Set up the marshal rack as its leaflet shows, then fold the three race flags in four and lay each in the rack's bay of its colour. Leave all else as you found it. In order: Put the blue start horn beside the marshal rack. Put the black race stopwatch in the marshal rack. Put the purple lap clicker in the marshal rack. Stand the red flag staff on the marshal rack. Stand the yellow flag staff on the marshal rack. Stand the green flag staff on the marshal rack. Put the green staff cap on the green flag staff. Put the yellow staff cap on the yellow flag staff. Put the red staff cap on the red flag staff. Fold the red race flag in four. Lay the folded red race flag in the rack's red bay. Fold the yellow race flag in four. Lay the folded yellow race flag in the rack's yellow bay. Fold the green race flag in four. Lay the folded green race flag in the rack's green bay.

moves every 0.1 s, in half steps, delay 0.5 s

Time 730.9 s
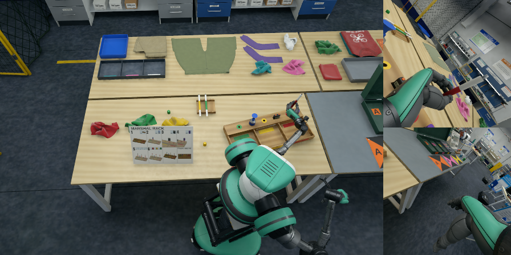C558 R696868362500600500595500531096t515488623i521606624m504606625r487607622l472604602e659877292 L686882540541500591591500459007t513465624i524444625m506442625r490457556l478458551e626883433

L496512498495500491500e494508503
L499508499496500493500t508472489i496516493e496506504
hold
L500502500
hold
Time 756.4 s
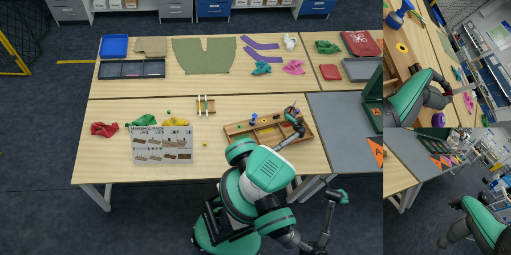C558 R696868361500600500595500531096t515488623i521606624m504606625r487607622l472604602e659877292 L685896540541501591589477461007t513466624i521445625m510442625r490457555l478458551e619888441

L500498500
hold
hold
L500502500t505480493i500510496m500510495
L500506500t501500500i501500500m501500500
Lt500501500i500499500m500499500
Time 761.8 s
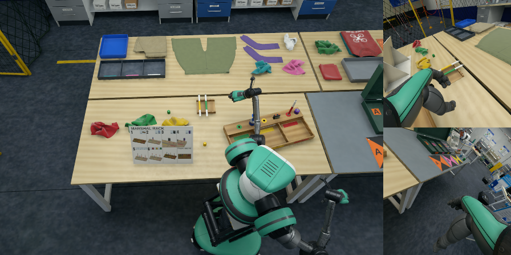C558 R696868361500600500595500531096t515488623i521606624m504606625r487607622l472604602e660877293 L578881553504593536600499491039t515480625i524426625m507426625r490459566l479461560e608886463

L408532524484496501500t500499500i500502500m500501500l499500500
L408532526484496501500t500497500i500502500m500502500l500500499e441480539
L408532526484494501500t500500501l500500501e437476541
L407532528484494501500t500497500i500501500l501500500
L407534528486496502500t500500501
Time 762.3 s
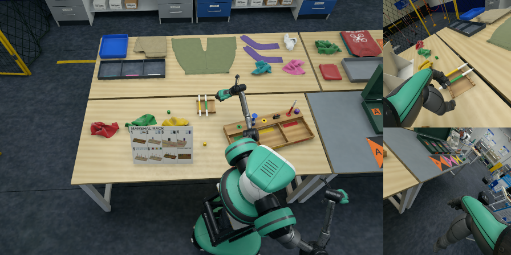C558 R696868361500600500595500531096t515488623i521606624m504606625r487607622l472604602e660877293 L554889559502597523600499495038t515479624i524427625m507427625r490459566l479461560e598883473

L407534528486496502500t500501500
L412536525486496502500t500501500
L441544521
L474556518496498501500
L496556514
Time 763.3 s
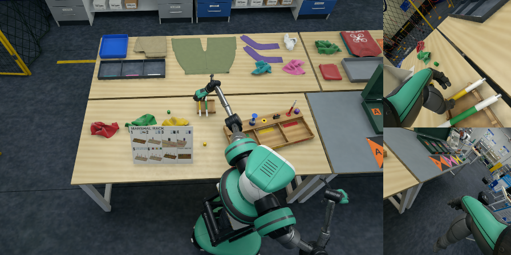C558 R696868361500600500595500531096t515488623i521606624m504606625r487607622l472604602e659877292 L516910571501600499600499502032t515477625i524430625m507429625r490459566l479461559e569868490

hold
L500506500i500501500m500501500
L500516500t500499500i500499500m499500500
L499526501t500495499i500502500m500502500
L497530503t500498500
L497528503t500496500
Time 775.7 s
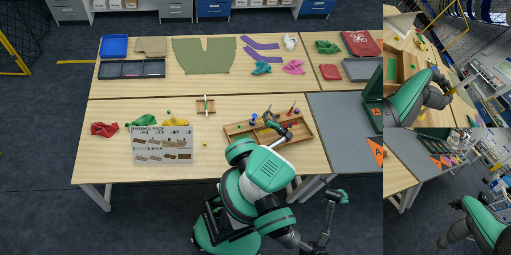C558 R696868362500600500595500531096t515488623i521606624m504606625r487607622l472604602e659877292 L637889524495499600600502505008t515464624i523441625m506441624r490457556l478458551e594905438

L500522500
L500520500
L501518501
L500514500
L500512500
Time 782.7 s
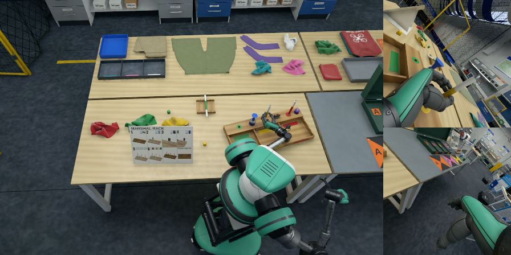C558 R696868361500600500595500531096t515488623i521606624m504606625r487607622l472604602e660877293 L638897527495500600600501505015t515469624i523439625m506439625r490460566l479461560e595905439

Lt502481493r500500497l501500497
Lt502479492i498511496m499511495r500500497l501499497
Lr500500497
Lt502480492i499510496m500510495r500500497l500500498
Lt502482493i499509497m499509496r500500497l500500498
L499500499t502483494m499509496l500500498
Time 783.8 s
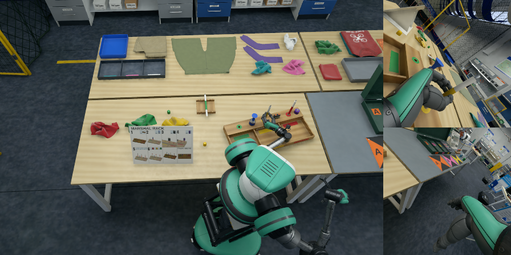C558 R696868361500600500595500531096t515488623i521606624m504606625r487607622l472604602e660877293 L638897527495500600600501505009t515465623i523442625m506441625r490460560l479460554e595905439

Lr499499499l500499499
Lr499499499
hold
hold
Lt502477491i498512495m499512494r500499500
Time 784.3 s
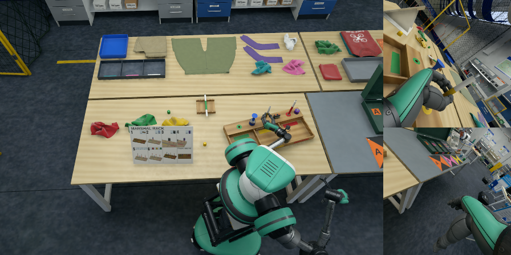C558 R696868361500600500595500531096t515488623i521606624m504606625r487607622l472604602e660877293 L637897526495500600600501505009t516466624i524442625m506441625r490459557l479459552e594905438

Lt503468485i497517493m499516492
Lt504468484i497517492m499517491
Lt504467484i498518492m499517491
hold
L500498500t503468485i498517494
Lt502469486i496514495m495514493
Lt501471487i496512495m495513494
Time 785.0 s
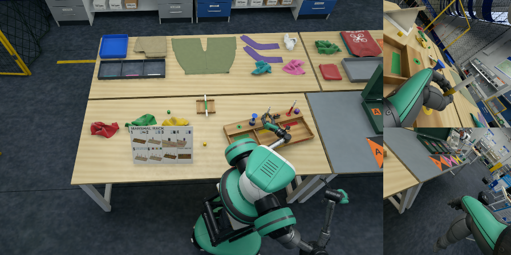C558 R696868361500600500595500531096t515488623i521606624m504606625r487607622l472604602e660877293 L637897525495499600600501505008t516465623i522442625m507442625r490458556l478458551e593906438

Lt501474489i498511496m496511495
L500502500t502477491i499510496m499510495
L500504500t502478491
L500506500
L500510500500500500500i498509496
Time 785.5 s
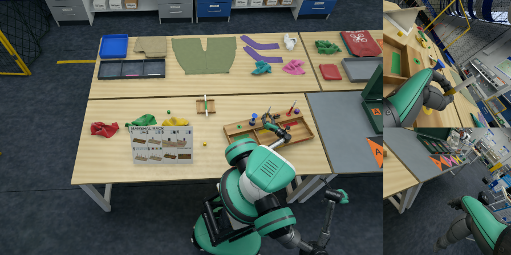C558 R696868362500600500595500531096t515488623i521606624m504606625r487607622l472604602e660877293 L637897525495500600600501505008t516466624i523443625m508443625r490457556l478458551e593906438

L499510501
L499512501t501477491i498511496
Lt501475489i498512495m499512494
Lt500474489i497513495
hold
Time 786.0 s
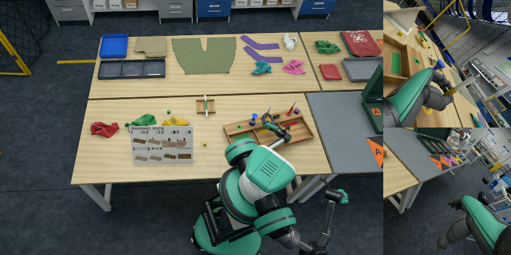C558 R696868361500600500595500531096t515488623i521606624m504606625r487607622l472604602e660877293 L637898525495499600600501505008t516466624i524443625m506442625r490457556l478458551e594906438

Lm500513494
hold
hold
L500506500
L500502500
L501500501
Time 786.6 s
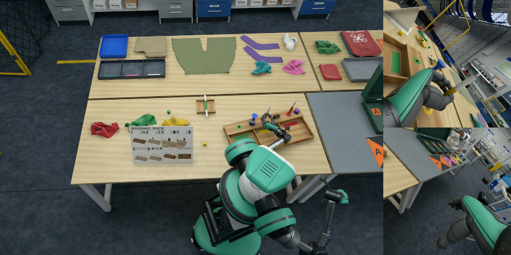C558 R696868361500600500595500531096t515488623i521606624m504606625r487607622l472604602e659877292 L637898525495498600600501505008t517465624i523442625m506442625r490457556l478458551e593906438

L501496501
L500494500
L500494500t499475489m498512494
L500494500
L500494500
hold
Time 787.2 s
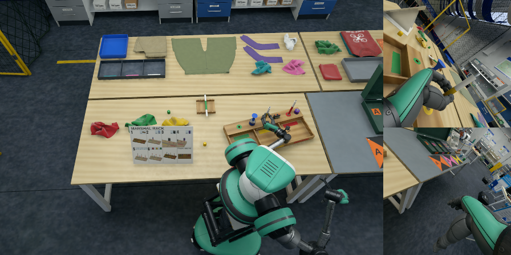C558 R696868361500600500595500531096t515488623i521606624m504606625r487607622l472604602e660877293 L637898525495499600600501505008t517465624i523442625m507442625r490457556l478458551e593906438

hold
hold
L499498499
L499496499501500499500
hold
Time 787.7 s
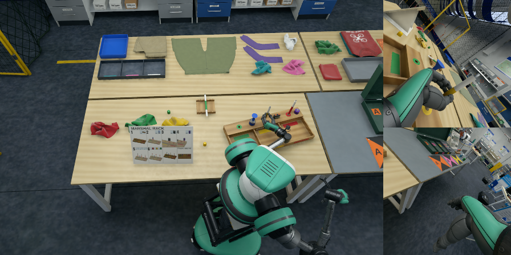C558 R696868361500600500595500531096t515488623i521606624m504606625r487607622l472604602e660877293 L637897526495499600600501505008t516465624i523442625m506442625r490457556l478458551e594906438

L500498500501500499500t499474489m499513494
L500498500501500499500
hold
L499498499501500499500
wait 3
L500502500
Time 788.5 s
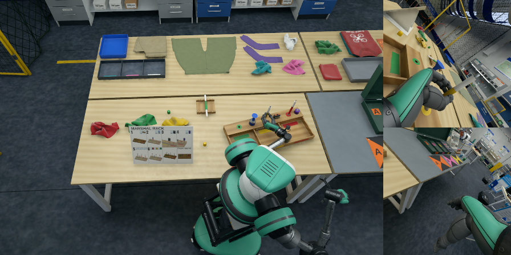C558 R696868362500600500595500531096t515488623i521606624m504606625r487607622l472604602e660877293 L637896525495498600600500505008t515465624i523442625m505442625r490457556l478458551e594906438

L500504500
L500506500
L499508501t499475489i499512495
L499510501
L499510499
L500510500
L500514500
L500516503
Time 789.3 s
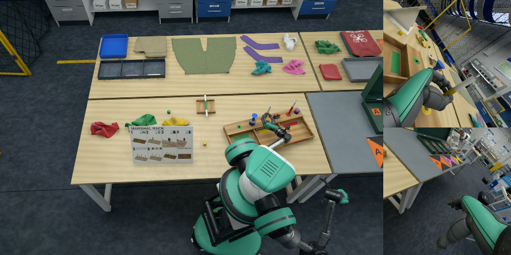C558 R696868362500600500595500531096t515488623i521606624m504606625r487607622l472604602e660877293 L637897525495498600600500505008t515465624i523442625m505442625r490457556l478458551e594906438

L500518503
L500518503
hold
Lt496476490i497511496
hold
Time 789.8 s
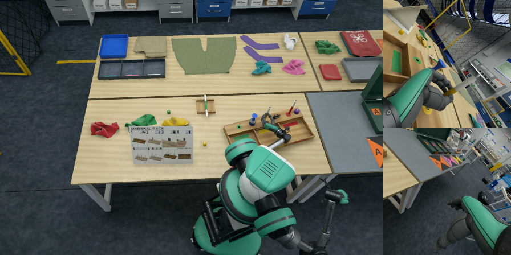C558 R696868361500600500595500531096t515488623i521606624m504606625r487607622l472604602e659877293 L637898525495497600600499505008t516465624i524443625m505442625r490457556l478458551e594906438

hold
L500512500
L500506500
L500500500
L501498501
L500496500
L501494499
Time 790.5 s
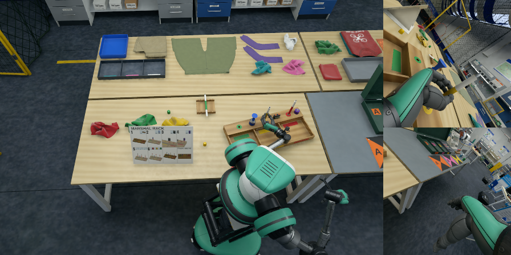C558 R696868361500600500595500531096t515488623i521606624m504606625r487607622l472604602e659877292 L637899525495496600600499505008t517465624i524442625m505442625r490457556l478458551e594906438

L500492500
hold
hold
hold
Lt496479492i498510497m501512494
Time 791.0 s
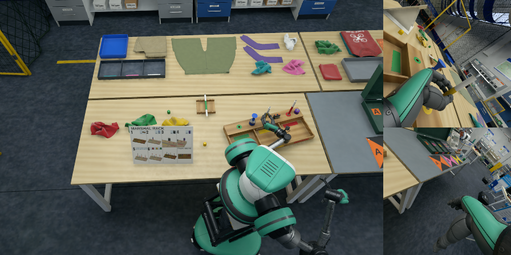C558 R696868362500600500595500531096t515488623i521606624m504606625r487607622l472604602e660877293 L637898526495498600600500505008t515465624i524442625m504442625r490457556l478458551e594906438

L500498500t495483494i498508497m501510495
L499496499t495487495i499506498m501508496
L499496499t497490496i499504498m501505497
L500496500t499492497i500502499m500503498
L500494500t502493498m500503499
L500492500t502490497i500503499
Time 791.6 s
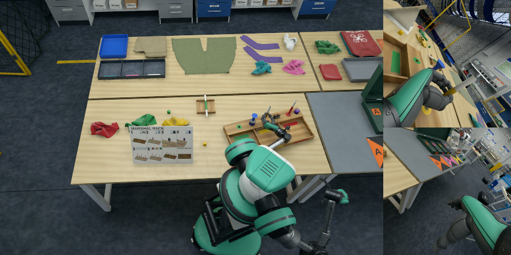C558 R696868362500600500595500531096t515488623i521606624m504606625r487607622l472604602e660877293 L637897526495498600600499505008t515465624i524442625m505442625r490457556l478458551e594906438

L500492500t502486496i499506498m500506497
L500490500t502486496m500507497
L500486500e497498508
L499482501
L499482501
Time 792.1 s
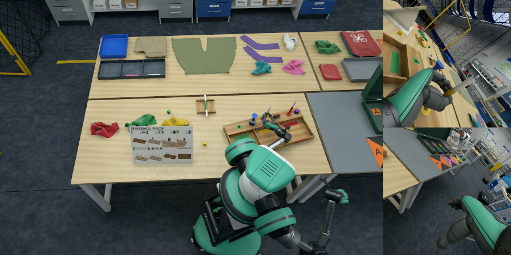C558 R696868362500600500595500531096t515488623i521606624m504606625r487607622l472604602e660877293 L637896526495498600600499505010t513466624i524442625m506442625r490457556l478458551e594906438

L497482500t503488497m499506498
L500482500t503489497i499505499
L500484500
L500484500t502490497m499505498
L499482499t502492498i499504499m499504498
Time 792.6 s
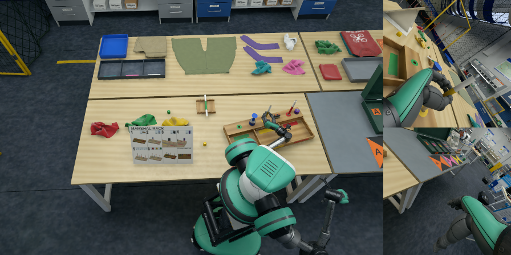C558 R696868362500600500595500531096t515488623i521606624m504606625r487607622l472604602e659877292 L637893526495498600600500505009t513466624i524442625m507442625r490457556l478458551e593905439

L499484499t502493498
L499486499t503494498i499503499m500503498
L500490500t503495499m500503499r500500501l500501501
L500492500
Lt502493498m500503499
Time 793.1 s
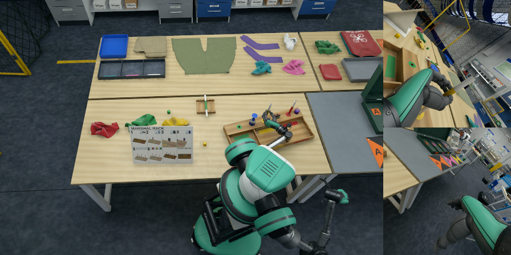C558 R696868362500600500595500531096t515488623i521606624m504606625r487607622l472604602e659877292 L637889526495498600600500505009t514466624i524442626m506442625r490457556l478458551e594905439

Lt502492498
Lt502493498m500502499l501500500
hold
hold
L500496500
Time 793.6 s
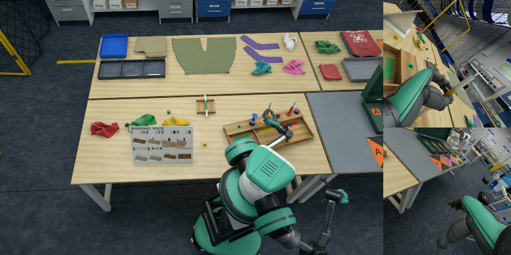C558 R696868362500600500595500531096t515488623i521606624m504606625r487607622l472604602e659877292 L637886526495498600600500505010t515467624i523442626m506442625r490458557l478459552e594905439

L500494500l500500501
L500494500500500503500
L499498499501500504500
L499500499501500504500
L500500500501500504500
L500498500501500504500
L500498500501500504500
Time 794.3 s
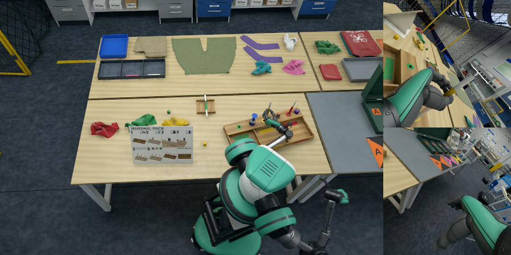C558 R696868362500600500595500531096t515488623i521606624m504606625r487607622l472604602e659877292 L637885526495498600600500505010t515467624i523441626m506442625r490458557l478459552e594905439

L499500499501500504500
L499500499501500504500
hold
L500500500501500501500
hold
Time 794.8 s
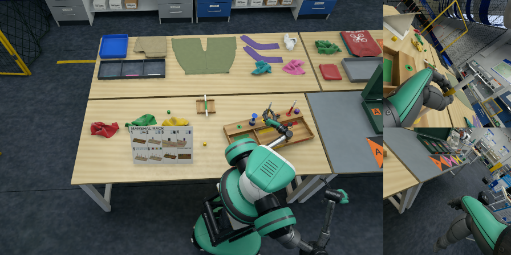C558 R696868362500600500595500531096t515488623i521606624m504606625r487607622l472604602e659877292 L637885525495497600600503505010t515467624i523441626m506442625r490458557l478459552e594905440

hold
hold
L500498503
L498500504
hold
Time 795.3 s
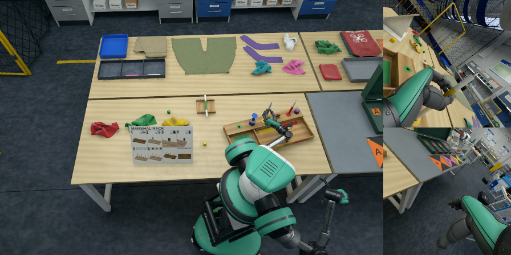C558 R696868362500600500595500531096t515488623i521606624m504606625r487607622l472604602e659877292 L637885525495496600600506505010t515467624i523441626m506442625r490458557l478459552e593905440

L499504501
L500504500
L500506500
L500508500
L500508500
hold
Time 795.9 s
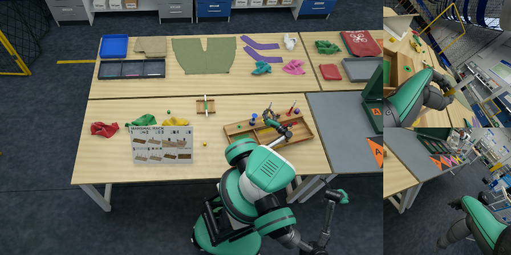C558 R696868362500600500595500531096t515488623i521606624m504606625r487607622l472604602e659877292 L637885526495495600600506505010t515467624i523441626m506442625r490458557l478459553e593905440

hold
L499500499
hold
Lt503493498
L500502500
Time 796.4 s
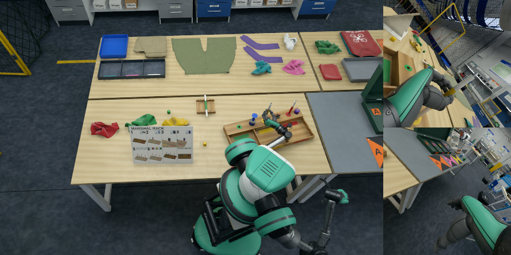C558 R696868362500600500595500531096t515488623i521606624m504606625r487607622l472604602e659877292 L637887526495495600600506505010t515466624i523441626m506442625r490458557l478459553e593905440

L500506500
L500512500i499505498l501500500
L501516499
L501520499t502492498l500500499
L500522500r500500499
L500522500t502490497m500503499
L500522500i500506499m500504499r500499499
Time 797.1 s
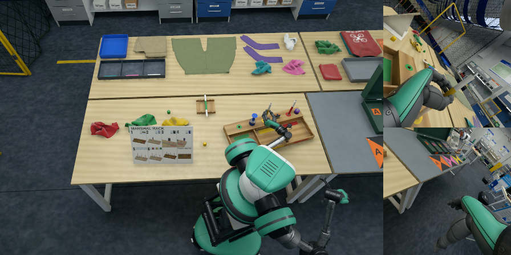C558 R696868362500600500595500531096t515488623i521606624m504606625r487607622l472604602e659877292 L637888526495495600600506505010t516466624i523441626m506442625r490458557l478459553e593905440

L500520500l500499499
L500518500i499506498
L500514500t502491497i499505498m499503498
L500510500t502493498i499504498l501500500
L500506500t502494499m500502499r500501501l501501501
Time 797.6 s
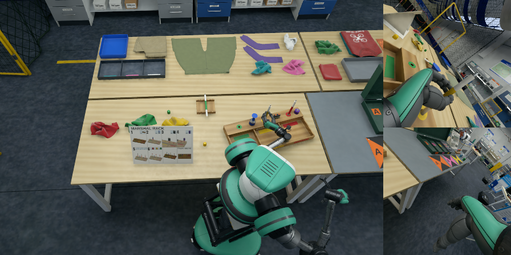C558 R696868362500600500595500531096t515488623i521606624m504606625r487607622l472604602e659877292 L637894526495495600600506505010t515466624i523441625m507442625r490458557l478459552e593906439

Lt502493498
Lt502490497i499506498m500503499
Lr500500499
hold
Lt502488496i498507498m499505498
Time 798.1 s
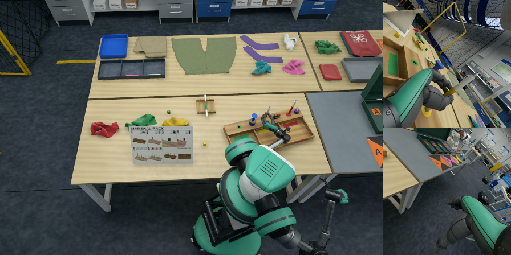C558 R696868362500600500595500531096t515488623i521606624m504606625r487607622l472604602e659877292 L637898526495495600600506505010t516466624i524441625m506442625r490457556l478458551e593906439

Lt503479492i498511496m499509496r500500501
Lt504471487i497516493m499513493
Lr500499500
Li497516494m499513494l500499499
hold
Lr499500499
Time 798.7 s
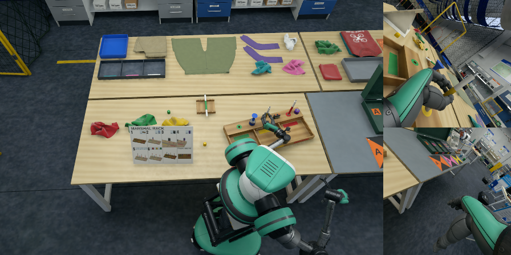C558 R696868361500600500595500531096t515488623i521606624m504606625r487607622l472604602e659877292 L637898526495495600600506505009t516466624i524441626m506442625r490458556l478459552e593906439

Lt503473488
L497502500t503476490i497514495m500511495
L499504499t503477491
L500506500t502478491i497513495m500510495
L500510500t502479492
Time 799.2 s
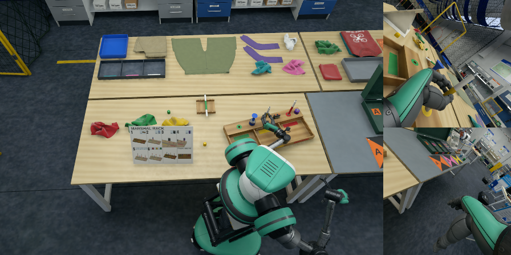C558 R696868361500600500595500531096t515488623i521606624m504606625r487607622l472604602e659877292 L637898526495495600600506505008t516465624i524442626m505443625r490457556l478458551e593906439

L499512501t501480492i498512495m500509496e497500506
L500514500e496502504
L500514500
L500514500
Lt498479492i497514495m500510495
L501512501
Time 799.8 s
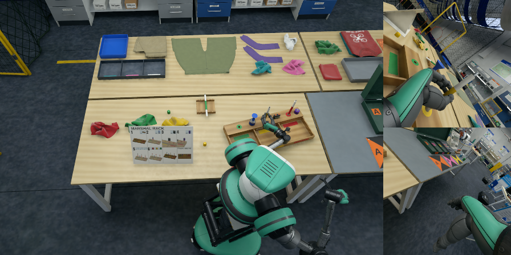C558 R696868361500600500595500531096t515488623i521606624m504606625r487607622l472604602e659877292 L637898525495495600600506505008t517465624i524442626m505443625r489457556l478458551e593906439

Lt497478491
hold
Lt496479492
hold
L500508500t495480492i496513495m499509496
L500506500
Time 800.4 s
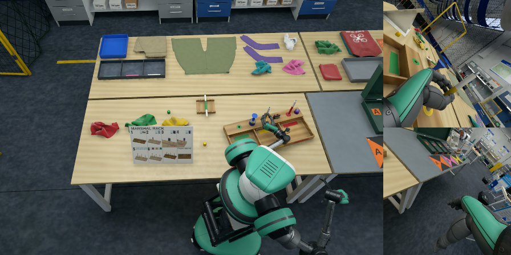C558 R696868361500600500595500531096t515488623i521606624m504606625r487607622l472604602e660877292 L637899525495494600600506505008t520465624i525442626m507443625r489457556l478458551e593906439

L500504500
L500502500
L500500500
L500500500
L500498500
Lt495480492
L499498501
hold
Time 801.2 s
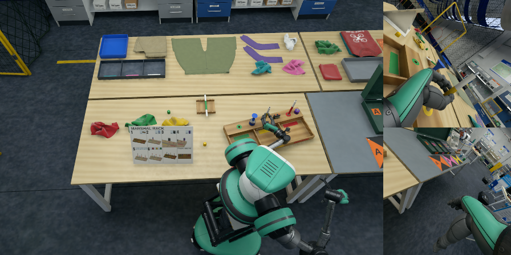C558 R696868361500600500595500531096t515488623i521606624m504606625r487607622l472604602e660877293 L637898525495495600600506505008t518465624i523441626m507442626r489457556l478458551e593906439

hold
hold
Lt498490497i499506498m500505498
Lt501500500i500501500m500501500
Lt500501500i500499500m500499500
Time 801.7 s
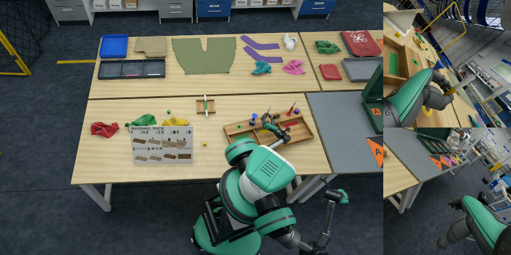C558 R696868361500600500595500531096t515488623i521606624m504606625r487607622l472604602e660877293 L637898526495496600600506505008t517465624i523442626m507442626r489457556l478458551e593906439

Lt500499500
hold
Li500501500m500501500
Lt499498499
hold
L499498499t499497499i500502499m500502499
L499496499t499497499
